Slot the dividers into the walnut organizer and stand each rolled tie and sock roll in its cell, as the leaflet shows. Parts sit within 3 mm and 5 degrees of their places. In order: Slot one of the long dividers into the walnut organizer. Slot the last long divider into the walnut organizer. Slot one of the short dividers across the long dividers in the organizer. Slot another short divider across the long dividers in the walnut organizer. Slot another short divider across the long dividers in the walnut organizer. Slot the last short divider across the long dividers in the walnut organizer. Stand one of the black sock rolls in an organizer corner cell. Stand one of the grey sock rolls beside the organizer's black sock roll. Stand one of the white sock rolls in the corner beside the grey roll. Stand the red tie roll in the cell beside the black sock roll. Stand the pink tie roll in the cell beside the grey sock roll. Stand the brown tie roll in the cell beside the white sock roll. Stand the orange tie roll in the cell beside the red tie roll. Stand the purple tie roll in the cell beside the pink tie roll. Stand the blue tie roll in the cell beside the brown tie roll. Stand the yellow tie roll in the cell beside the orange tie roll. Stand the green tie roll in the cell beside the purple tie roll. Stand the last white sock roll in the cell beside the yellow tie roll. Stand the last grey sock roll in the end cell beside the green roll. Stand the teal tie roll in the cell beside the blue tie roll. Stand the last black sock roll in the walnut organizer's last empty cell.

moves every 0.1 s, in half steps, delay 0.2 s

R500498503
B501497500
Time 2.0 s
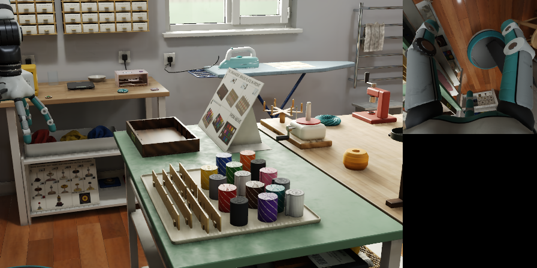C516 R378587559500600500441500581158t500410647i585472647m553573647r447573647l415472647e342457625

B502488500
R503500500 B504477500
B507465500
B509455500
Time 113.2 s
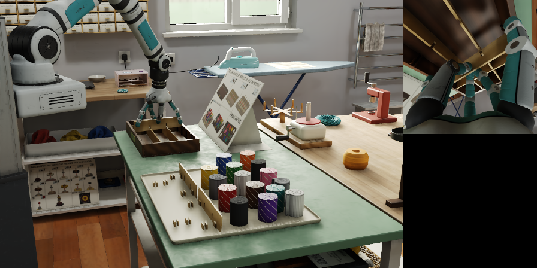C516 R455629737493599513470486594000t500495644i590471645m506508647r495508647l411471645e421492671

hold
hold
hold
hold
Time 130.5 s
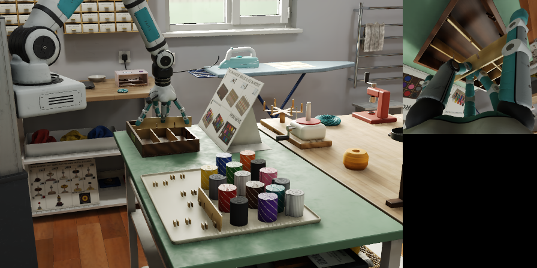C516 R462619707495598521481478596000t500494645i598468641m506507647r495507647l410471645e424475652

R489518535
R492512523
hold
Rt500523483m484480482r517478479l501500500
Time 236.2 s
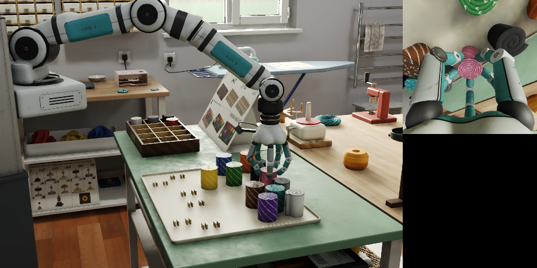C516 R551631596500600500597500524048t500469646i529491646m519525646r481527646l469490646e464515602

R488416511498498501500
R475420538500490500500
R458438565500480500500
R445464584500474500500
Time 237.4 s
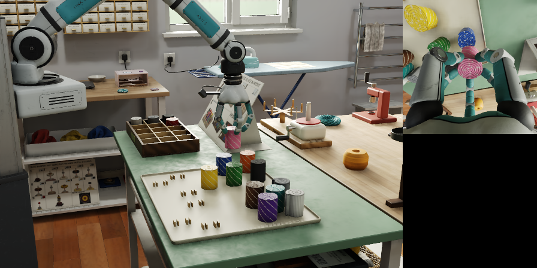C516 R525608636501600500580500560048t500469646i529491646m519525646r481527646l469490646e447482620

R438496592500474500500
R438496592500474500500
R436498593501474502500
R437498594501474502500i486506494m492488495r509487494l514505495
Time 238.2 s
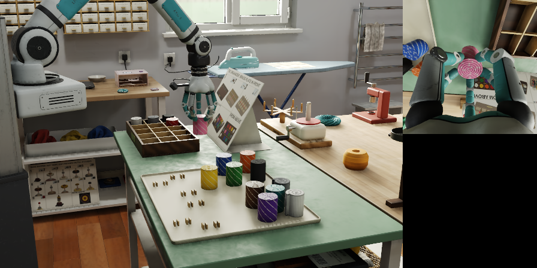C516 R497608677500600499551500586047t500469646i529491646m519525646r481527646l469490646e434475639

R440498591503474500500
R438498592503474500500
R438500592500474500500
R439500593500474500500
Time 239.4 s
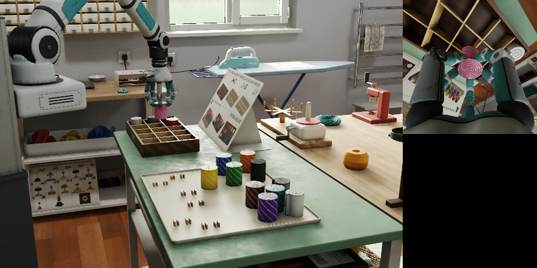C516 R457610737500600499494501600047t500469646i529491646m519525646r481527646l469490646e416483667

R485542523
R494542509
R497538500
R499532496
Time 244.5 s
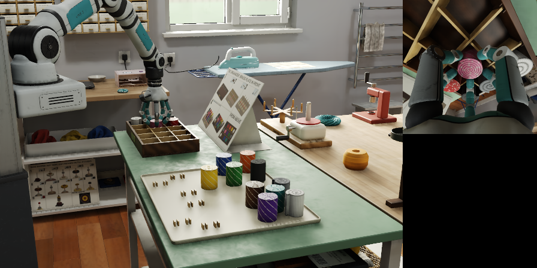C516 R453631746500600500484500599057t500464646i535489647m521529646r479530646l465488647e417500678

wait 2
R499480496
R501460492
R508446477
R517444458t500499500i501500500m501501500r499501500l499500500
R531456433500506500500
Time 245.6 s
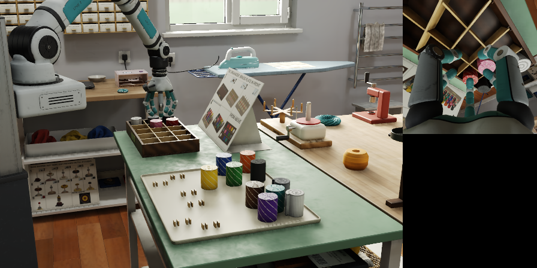C516 R460618729500600500490500599060t500462646i536489647m522530647r478531646l464488647e418486668

R545494401498516501500
R546494403497518500500
R546496400499518498500
R545498398500516500500
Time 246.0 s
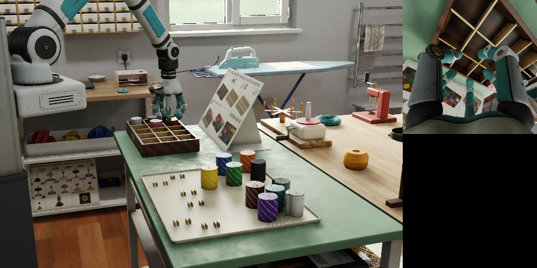C516 R471617708499600500502500600060t500462646i536489647m522531647r478531646l464488647e424479658

R545498398500516500500
R547498397499518498500
R545498398499518498500
R543498400500516500500
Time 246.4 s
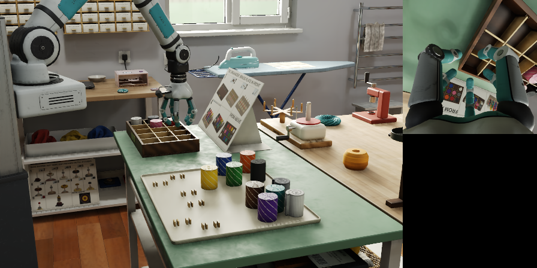C516 R481617687500600501515499599060t500462646i536489647m522531647r478531646l464488647e429476648

R545498398498516501500
R545498398497518500500
R545498398499518498500
R543498400500518500500
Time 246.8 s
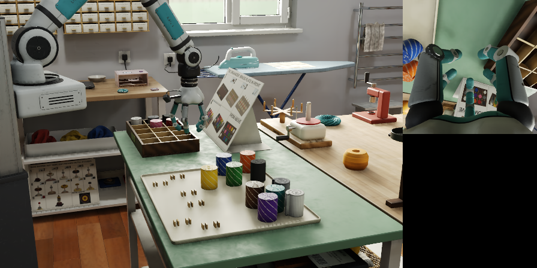C516 R491616665500600500528500596060t500462646i536489647m522531647r478531646l464488647e434474637

R543498400500516500500
R545500398499516498500
R548502399499518498500
R546500400497518500500
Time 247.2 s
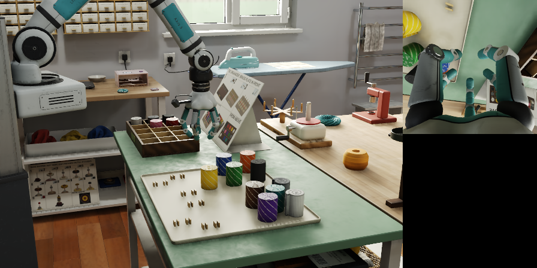C516 R502616644500600501540499592060t500462646i536489647m522531647r478531646l464488647e439475626

R545498398497516500500
R545498398500516500500
R545500398500518500500
R543500400499518498500
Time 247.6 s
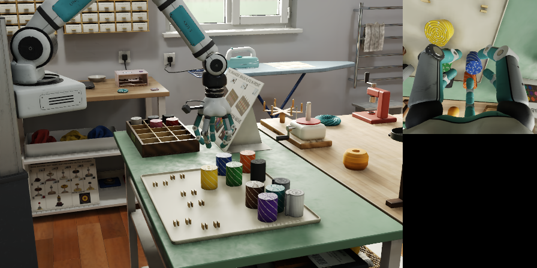C516 R512617622500600500551500586060t500462646i536489647m522531647r478531646l464488647e444478616

R543500400499518498500
R543500400499516498500
R545502401499516498500
R543504402500518500500
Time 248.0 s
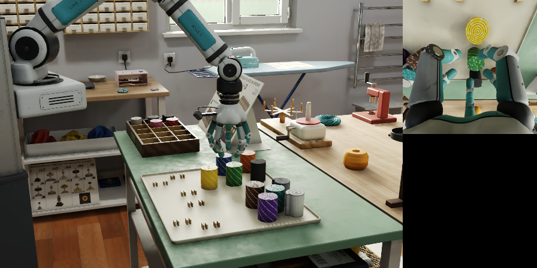C516 R523617600500600501562500578060t500462646i536489647m522531647r478531646l464488647e449483605

R543504405500516500500
R537508414499510498500
R530514429
R522518445497502500500
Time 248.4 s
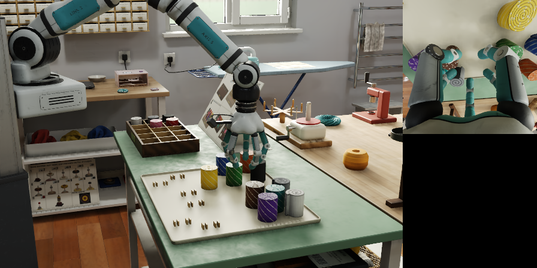C516 R533618579500600501571500570060t500462646i536489647m522531647r478531646l464488647e454491594

R515518459
R508512480
hold
hold
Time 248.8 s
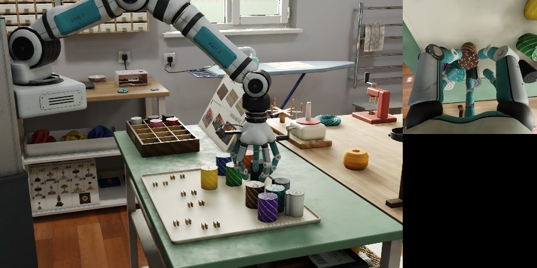C516 R538623568499600500572500569060t500462646i536489647m522531647r478531646l464488647e457500588

hold
R497496500
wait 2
R497496502
hold
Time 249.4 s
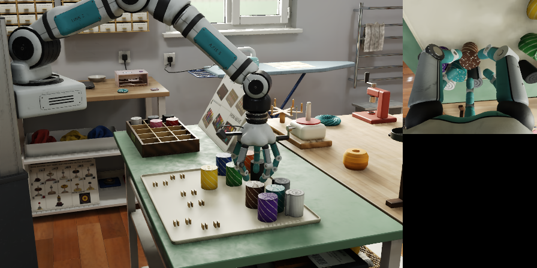C516 R538623568500600500572500569060t500462646i536489647m522531647r478531646l464488647e457501588

hold
R496498501
hold
R497500500
R496506501
R496510501500498500500
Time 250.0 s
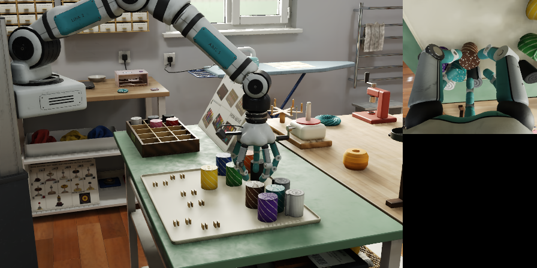C516 R538623568500600500572500569060t500462646i536489647m522531647r478531646l464488647e457500588

R496510501
R496508501
R496508501502498499500
R496510501
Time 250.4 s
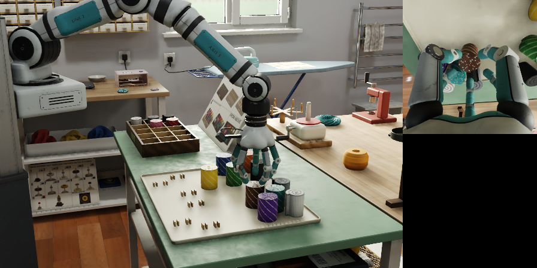C516 R537625568500600500571500570060t500462646i536489647m522531647r478531646l464488647e458501588

R496510501
R498510501
R498508501
R498508501
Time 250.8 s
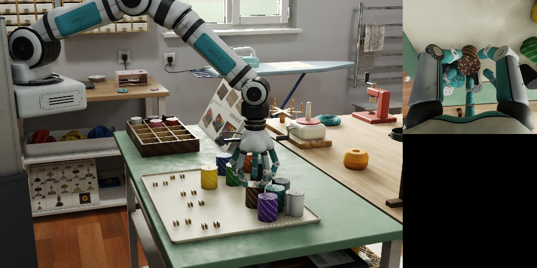C516 R537627568500600500571500571060t500462646i536489647m522531647r478531646l464488647e458503588

R498508501
R498508501
R498506501
hold
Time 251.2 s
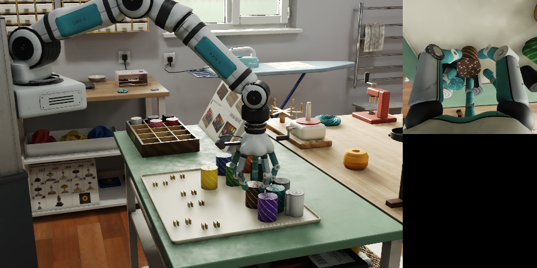C516 R537630568500600500571500571060t500462646i536489647m522531647r478531646l464488647e459504588

R496498501
hold
Ri499500500l501500500
Rt500503500i496501500m498497500r502497500l504501500
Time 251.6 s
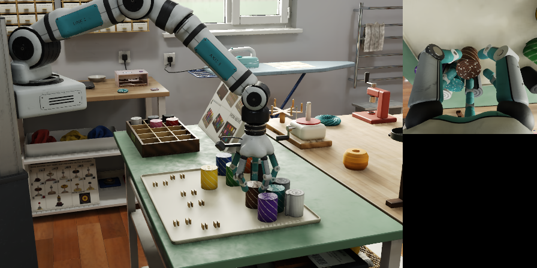C516 R537631569500600500571500571060t500462646i536489647m522531647r478531646l464488647e459505588

Rt500507500i493502500m496494500r504494500l507503500
Rt500509500i490503500m494492500r506492500l510503500
Rt500510500i495502500m494492500r500499500l500500499
Rt500501500i498501499m499498499r501498499l503501499
Rt500504497i493502496m496494496r505492496l510504496
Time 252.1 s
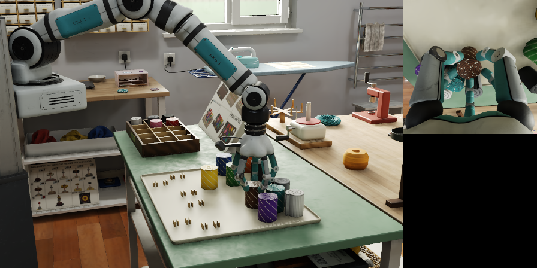C516 R537631568500600500571500571050t500468646i530490647m519526647r481528647l468489647e459505588

Rt500508496i487504494m492489494r510486494l516506494
Rt500511495i485505493m490487493r510485493l518506493
Rt500510496l517506493
hold
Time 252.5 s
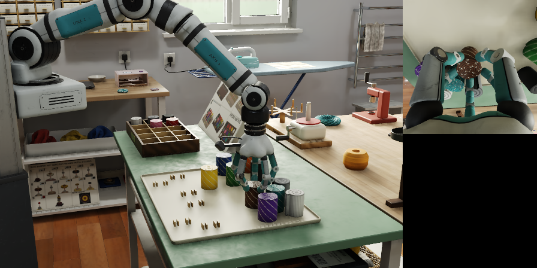C516 R537631569500600500571500571048t500469646i529491646m518525646r481527646l469489647e459505588

Rl516507493
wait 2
R497474500
R497450500
R497428502
R491418511
R477420536500494500500
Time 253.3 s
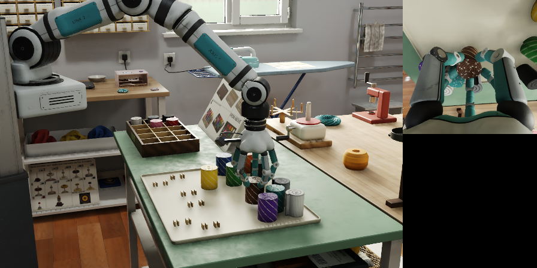C516 R537626568500600500571500571048t500469646i529491646m518525646r481527646l469489647e458501588

R461436563498490501500
R452460584498486501500
R446482593501486502500
R443494595501486502500
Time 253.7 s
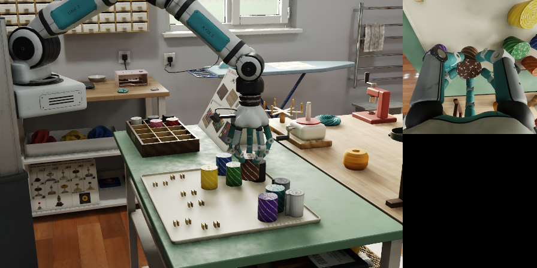C516 R533610576500600500568500573048t500469646i529491646m518525646r481527646l469489647e451488593

R442496594500484500500
R440496595500484500500
R440498595501486502500
R443500595501486502500i486504495r508486494
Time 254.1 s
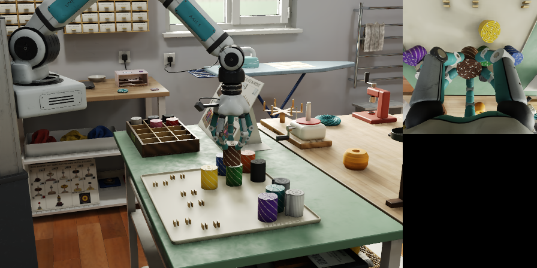C516 R521608596500600499559500581048t500469646i529491646m518525646r481527646l469489647e445478602

R445500594502484499500
R444496597502484499500
R443496598501486502500
R443496595501486502500
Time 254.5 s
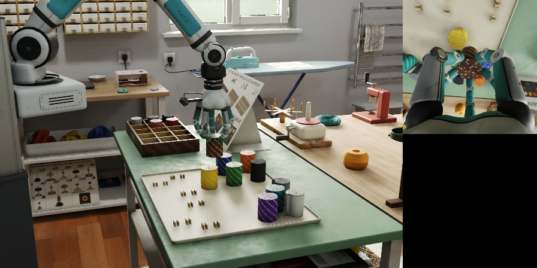C516 R509608617501600499550500587048t500469646i529491646m518525646r481527646l469489647e438471612

R445498594501484502500
R443498593501484502500
R443498593502484499500
R443498593502486499500
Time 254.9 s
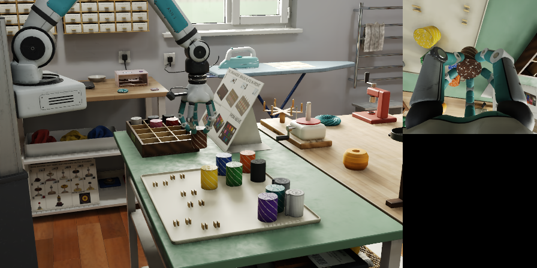C516 R496608638500600499540501592048t500469646i529491646m518525646r481527646l469489647e432468621

R443498593501486502500
R445498594501484502500i486504494l516508493
R445498594501484502500
R446498593503486500500
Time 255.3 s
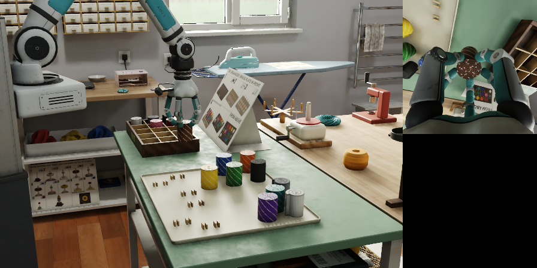C516 R484608658500600499529501596048t500469646i529491646m518525646r481527646l469489647e426466630

R445498591503486500500
R445498591501484502500
R445498591500484500500
R443498593500486500500
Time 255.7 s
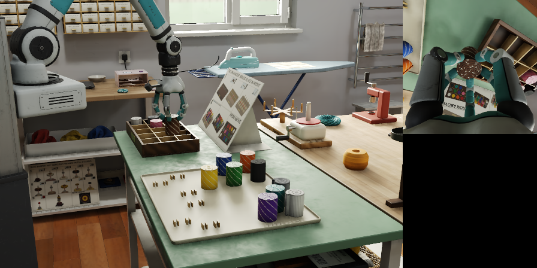C516 R472608679500600500518500598048t500469646i528491646m518525646r481527646l469490647e421466640

R443498593503486500500
R443500593503484500500
R446498593501484502500
R446500593501484502500
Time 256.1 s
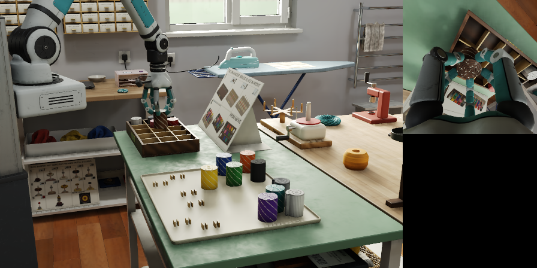C516 R459608699500600499507501600048t500469646i528491646m518525646r481527646l469490647e415468649

R446500593503486500500
R446500589503486500500
R448502585501484502500
R455514574500486500500
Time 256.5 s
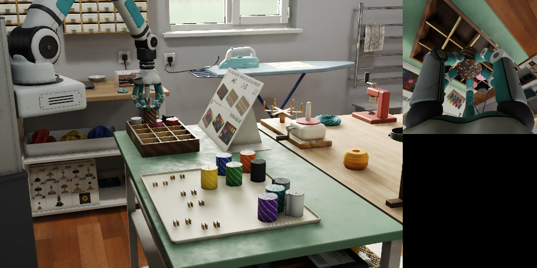C516 R447609720500600499495501600048t500469646i528491646m518525646r481527646l469490647e410472659

R463524561502490499500
R476534539503494500500
R487542519
R495542506
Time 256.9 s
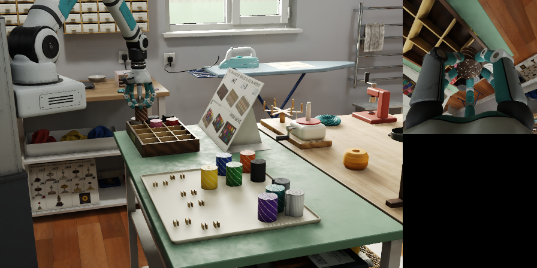C516 R437612737501600499485501599048t500469646i528491646m518525646r481527646l469490647e406479669

R498536501
R500530500
R499524496
R499512496i487504495m490489494r508485494l516509493
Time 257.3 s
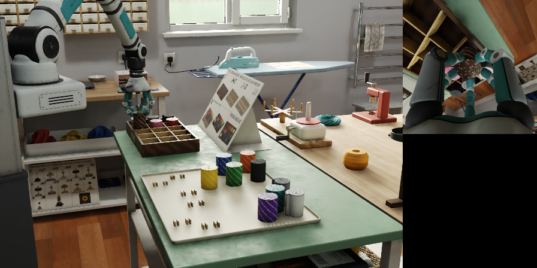C516 R435621740500600500484500599048t500469646i528491646m518525646r481527646l469490647e407485674

hold
hold
hold
hold
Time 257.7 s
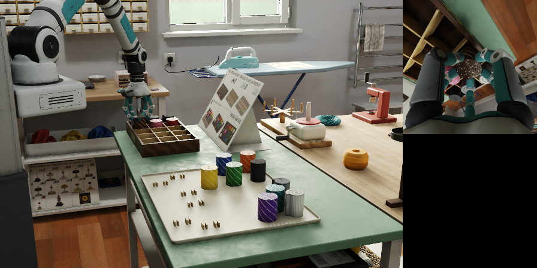C516 R435625740500600500484500599048t500469646i528491646m518525646r481527646l469490647e408487675

hold
R500498497
R502498496
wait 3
R499500498
R499504498
R499508498
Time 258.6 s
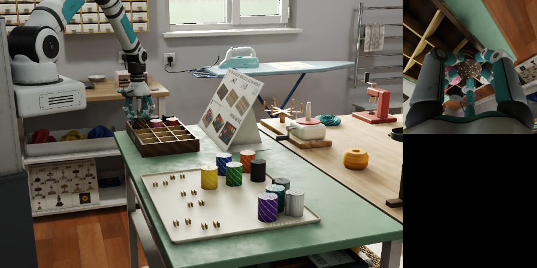C516 R436625740500600500484500599048t500469646i528491646m518525646r481527646l469490647e408488675

R499510498
R499508498
R500508497
R500508497
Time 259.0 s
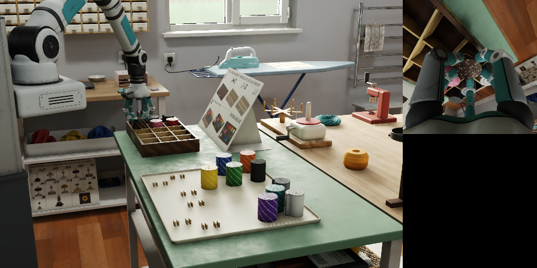C516 R435627740500600500484500599048t500469646i528491646m518525646r481527646l469490647e408489676

R500508497
R499506498
R499506498
R500506497
